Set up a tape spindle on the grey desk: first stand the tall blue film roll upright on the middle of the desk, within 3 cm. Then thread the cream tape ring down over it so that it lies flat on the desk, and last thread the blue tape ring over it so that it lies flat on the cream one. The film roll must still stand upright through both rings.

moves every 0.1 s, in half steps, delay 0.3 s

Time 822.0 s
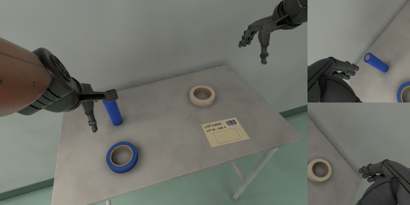C545 R563576363500600500474500597081t513490603i518589604m503589605r489590602e590494275 L452583319500600499526499404080t513510603i518411604m503411605r489410602e480494236

hold
Rm500499500
Ri498500500m500484499r500491501
Ri496500500m500463488r500464495
Ri496500500m501453468r502446473
Ri497500500m502464463r502456456
Rm501484473r502480460
Rm501496488
Rm500499494
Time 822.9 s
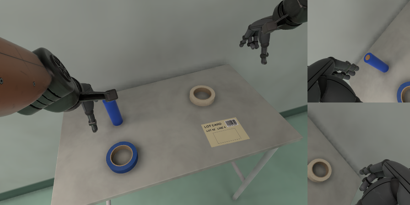C545 R563576363500600500474500597063t513490603i514589604m504541578r491537578e590494275 L452583319500600499526499404080t513510603i518411604m503411605r489410602e480494236

Rm500500496r500500497 Lt500499500i500501500m500501500r500501500
Rm500500497r500500499 L499504510t500489501i500511501m500512500r500512500
L498514525502498501500t500487503i500507502m500504500r500507500
R500500500 L494528547504496501500t500493501i500506501m500504500
L490538571506494502500t500497500m500501500r500504500
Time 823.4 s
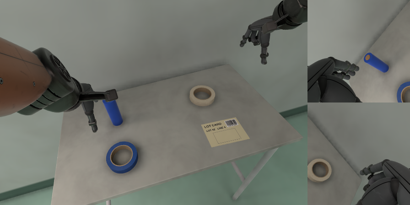C545 R563576363500600500474500597061t513489603i513589604m505537563r491534556e590494275 L452584320500600499526499404080t513507604i518415605m503414605r489413602e480495237

L487546584506494502500t501480500i500512501m500508500
L487550591506494502500t500499499i500502499m500505500
L487552591508492503500t500497500i500500499m500502500
L487552591508492503500t501484497i500509499m500507499
L487550589508492503500t500506500i500498500m500500499
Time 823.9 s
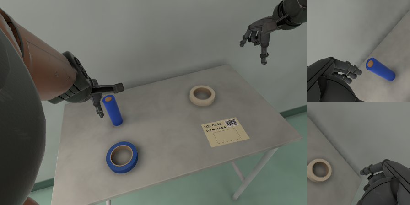C545 R563576363500600500474500597061t513489603i513589604m505537562r491534556e590494275 L449594339499600503531503405052t513490606i518426607m503422605r490422602e479506254

L487548584508492503500t500509499m500499500
L490538571506494502500
L491526550504496501500
R501498498 L495514526504498501500
L499506510
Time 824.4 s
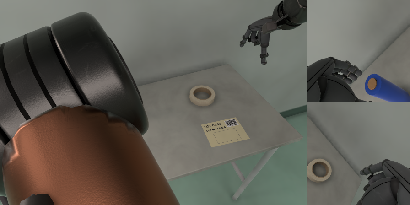C545 R563576363500600500474500597061t513489603i513589604m505537562r491534556e590494275 L446608362497600508537509408061t513497605i518423606m503423605r490422602e482527272

hold
hold
L501502498
L498514499
L498530499
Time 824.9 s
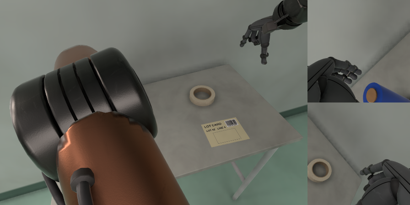C545 R563576363500600500474500597061t513489603i513589604m505537562r491534556e590494275 L445610366496599510538511408064t513499604i518423606m503423605r490422602e482532275

L500546500
L501552503t500493500i500504499m500506500r500506500
L499548502t500487500i500510499m500512500r500512500
L498536499t500487500i500510500m500512500r500512500
L500518500t500488500i500513500m500512500r500512500
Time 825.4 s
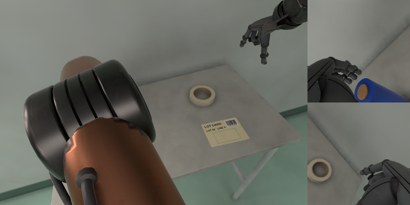C545 R563576363500600500474500597061t513489603i513589604m505537562r491534556e590494275 L445619366496599510538511408061t513498604i518424606m503424605r490423602e481538276

Lt499500500i500503500m500500499r500504500
Lt500495499i500501499m500502499
Lt500487498i500502499m500503499r500501500
Lt501483497i500506499m500505499r500502499
Lt500485498r500503499
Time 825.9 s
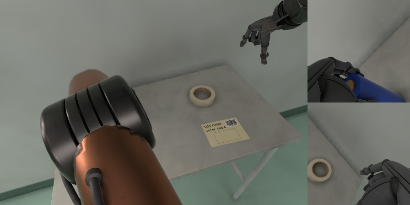C545 R563576363500600500474500597061t513489603i513589604m505537562r491534556e590494275 L445623366496599510538511408042t513489604i518435605m503432605r489436602e481541277

Lt500484497i499509499m500509499
hold
Lt500484497
hold
hold
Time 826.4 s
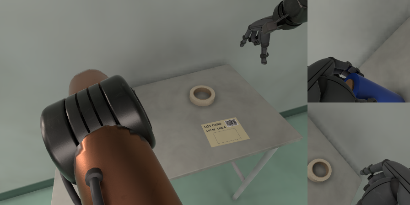C545 R563576363500600500474500597061t513489603i513589604m505537562r491534556e590494275 L445624366496599510538511408039t513486604i518436605m503433605r489436602e481541277

L501498498t499489499i500505500m501506499r501502500
L501484498
L500470500
L500462500t499486498
L501464498
L500476500t499485497i500505499m500507499
Lt500483497i500507499
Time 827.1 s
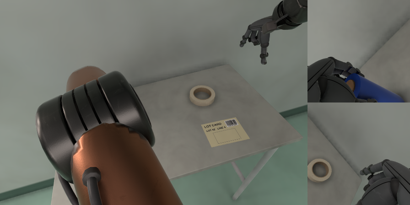C545 R563576363500600500474500597061t513489603i513589604m505537562r491534556e590494275 L445620366496599510538511408040t513487605i518437605m503433605r490436602e481538276

Lt500482496
hold
R500502500t500505501i500495501 L503498499m501508498
R496516505504498501500t500512501i500489501 L518498498500502500500
R490536511506498500500t500513501i500485501 L539496499500506500500
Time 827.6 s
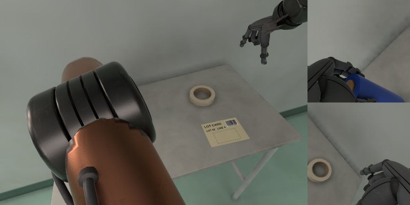C545 R563576363500600500474500597061t513489603i513589604m505537562r491534556e590494275 L445616366496599510538511408039t513486604i518437605m503433606r489436602e481536276

R483562517510496501500t500513500i500487500 L565496502500512500500
R475582523516494504500t500512500i500487500 L588498504500514500500
R473594528518492504500t500512500i500495500 L601500502500516500500
R472598530518492504500t500505500i500495500 L606498502500516500500
R470598530518494504500t500503500i500497500 L606498500500518500500
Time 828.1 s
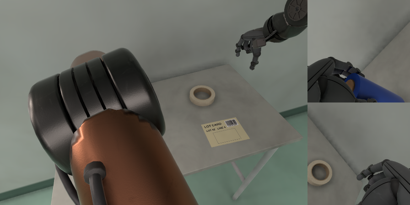C545 R559589367499600508471492595035t513506605i513570605m505537562r491534556e587499282 L458616366497599510531511406039t513486604i518437605m504433606r490436602e486531276

R468598529519494507500t500502500 L606498502500518500500
R470600530518492509500t500509499i500490499m500500499r500500499 L602500500500516500500
R472600530518492509500t500502500i500499500m501500500r501500500 L597506501498516499500
R475594529516494508500t501510498i501490498m500500499r500500499 L571520502
R473586527516494510500t500497500i500504500m500500501r500500501 L542532500500506500500
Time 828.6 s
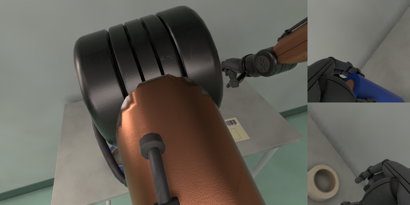C545 R550615376493597523466476591023t513515604i513563605m505537562r491534556e582519297 L486616367498599511516511402039t513486604i518437605m504433606r490436602e498525278

R480568520512494508500r499500500 L518530498
R487544512509496505500i499506501r500500501 L506522500t500487498i499505499m500506499
R494520506 L501510498t500496500i500502500m500502500r500501500
L499502497t500501500i500499500m500499500r500499500
Lt500503500i500497500m500497500r500496500
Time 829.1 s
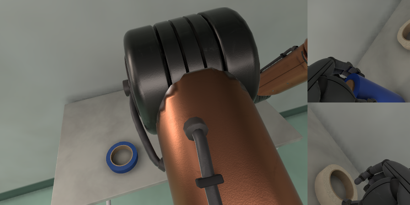C545 R544636383485593534463463585022t513516604i513563605m505537563r491534556e580541306 L497623367499599510510511401039t513487604i518437605m504433606r490436602e503528281

Rr500500499 L500502500t500504500i500495500m500495500r500494500
Lt500514499i500483499m500485499r500485500
Lt500512500i500486500m500489500r500488500
Lt500508500i499491500m500495500
Li499499500m500501500
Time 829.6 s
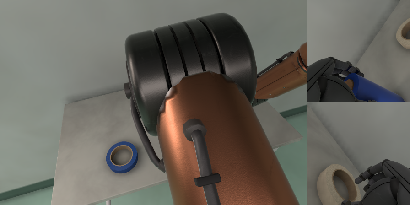C545 R544637384485593534463462585023t513515604i513564605m505537563r492534555e580542306 L497624367499599511510511401053t513493605i518429606m503426606r489428603e503529281

R500504500 L501490498
R500516500 L501474498
R501528498 L500452500
R500536500 L500430500
R500536500t500512500i500488500 L491430484502498501500
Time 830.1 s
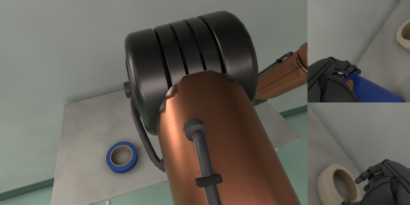C545 R544638384485593534463463585023t513515604i513564605m505537563r492534555e580543307 L497621367499599511510511401067t513501605i517421605m503421605r489420602e503527280

R502530501 L473444456504496501500
R500520500t500511500i501489500 L458466434506494502500
R500508500t500502499i500496499m500500499 L448486420508492501500
R501504498t501505498i501493497m500500498r500500499 L444504414510490501500
Rt501510497i502488496m500500497r500500497 L443518416510490501500
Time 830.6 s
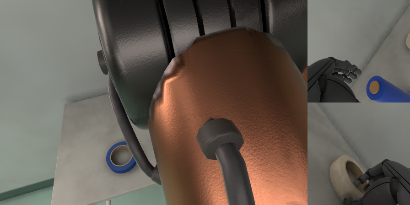C545 R544646384485593534463463585008t513525604i513554606m505537563r492534555e580551308 L492607359498599514513514402067t513501605i517421605m503421605r489420602e501513272

R500502500t501512497i502488496 L446532419509490503500
R500502500m500500497 L449544422509492503500
Rr500500498 L452554426509492503500
Ri502488496m500500497r500500498 L453560430510490501500
R500494500r500500498 L455562431510490501500
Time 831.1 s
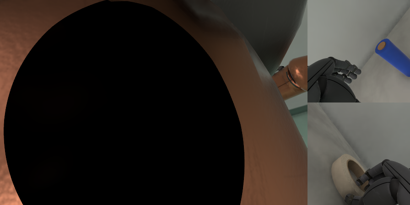C545 R544647384485593534463462585005t513527604i513552605m505537560r492534552e580551308 L477612337494597523521523405067t513501605i517421605m503421605r489420602e490509263

R500480500 L455562431510490501500
R500462500m500500497r500500498 L456560433509492503500
R500444500 L460556435509492503500
R500442500 L466546445508492501500
R500454500t502511496m500501498r500501498 L476534461506494500500
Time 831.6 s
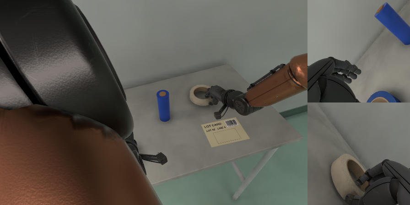C545 R544643384485593534463463585005t513526604i514552605m505537556r492534550e580548307 L465629319490594531528533410067t513501605i517421605m503421605r489420602e478519265

R500472500 L485520478
hold
L499500497
Ri501489496r500501500
R501498498
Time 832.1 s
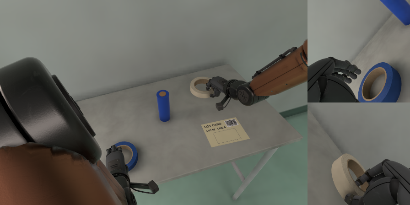C545 R544634384485593534463463585006t513527603i514551605m505538553r492535547e581540306 L459637310488593535531537413067t513501605i517421605m503421605r489420602e471528265

hold
hold
hold
hold
Lt500501500i500498500m500505499r500501500
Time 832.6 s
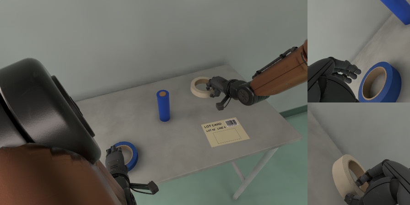C545 R544634384485593534463463585006t513527603i513551605m505538553r492536547e581539306 L459637310488593535531537413067t513501605i517421605m503421605r489420602e471528265

Lt500504500i498495500m500523492r500515498
Lt500507499i496492499m501535477r501538483
Lt500508499i496493499m501534466r502543463
Lt500506499i498495499m500520468r502528458
Li498497499m500508483r501510473
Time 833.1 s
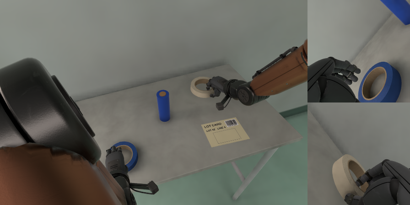C545 R544634384485593534463463585006t513527603i513551605m505538553r492536547e581539306 L459637310488593535531537413062t513505604i516416605m505443597r490438599e471528265

Lm500502491
Lm501501495r500500495
R500496500 Lt500495501i499505501
R504482501500498500500 Lt500489501i499512501
R507464505500496500500 Lt500487501i500512501
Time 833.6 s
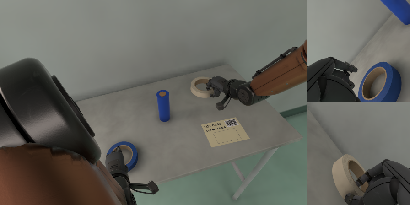C545 R544634384485593534463463585006t513527603i513551605m505538553r492536547e581539306 L459637310488593535531537413061t513510603i513411604m504463564r491467558e471528265

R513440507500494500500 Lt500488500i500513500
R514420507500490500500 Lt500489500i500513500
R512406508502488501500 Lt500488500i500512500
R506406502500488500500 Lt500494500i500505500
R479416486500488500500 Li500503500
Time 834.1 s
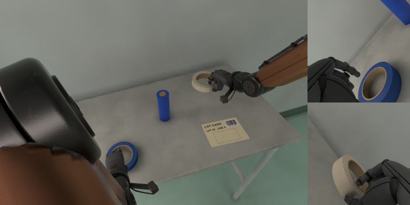C545 R546622385484593533459463583006t513527603i513551605m505538553r492536547e587531304 L459637310488593535531537413035t513494605i513429605m505464562r491466556e471528265

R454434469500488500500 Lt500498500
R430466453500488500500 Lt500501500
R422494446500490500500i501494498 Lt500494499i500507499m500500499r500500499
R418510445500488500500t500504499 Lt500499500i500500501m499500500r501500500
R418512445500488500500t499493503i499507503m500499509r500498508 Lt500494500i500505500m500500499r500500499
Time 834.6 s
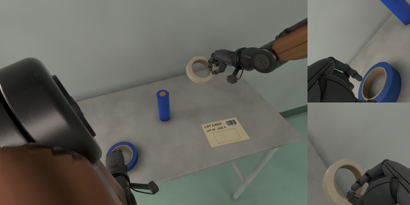C545 R538603380480593532450462578000t514534601i514544602m505538553r492536547e590518299 L459636310488593535531537413025t513487605i513436605m505464562r491466556e471528265

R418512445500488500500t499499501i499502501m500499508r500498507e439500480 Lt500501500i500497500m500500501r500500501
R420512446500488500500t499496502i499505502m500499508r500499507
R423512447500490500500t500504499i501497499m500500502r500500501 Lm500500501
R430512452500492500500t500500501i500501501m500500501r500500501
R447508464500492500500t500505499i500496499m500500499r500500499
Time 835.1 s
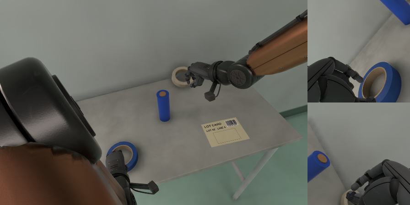C545 R516606365477593530442462572000t513531603i514547604m506537561r492534554e575517294 L459637310488593535531537413021t513485604i513437605m505464562r492466556e471528265

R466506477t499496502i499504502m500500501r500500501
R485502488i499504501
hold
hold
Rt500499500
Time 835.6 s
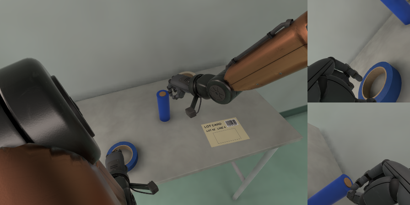C545 R504608357475593528438462569000t513531604i513549605m506536562r492534555e566518290 L459637310488593535531537413023t513486604i513436605m505464563r492466556e471528265

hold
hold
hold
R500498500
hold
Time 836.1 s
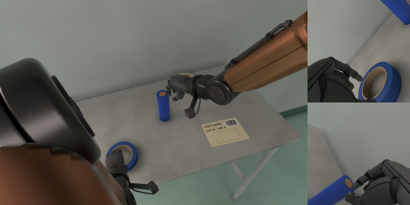C545 R504608357475593528438462569002t512528605i513550605m506537562r492534555e566518290 L459637310488593535531537413023t513486604i513436605m505464563r492466556e471528265

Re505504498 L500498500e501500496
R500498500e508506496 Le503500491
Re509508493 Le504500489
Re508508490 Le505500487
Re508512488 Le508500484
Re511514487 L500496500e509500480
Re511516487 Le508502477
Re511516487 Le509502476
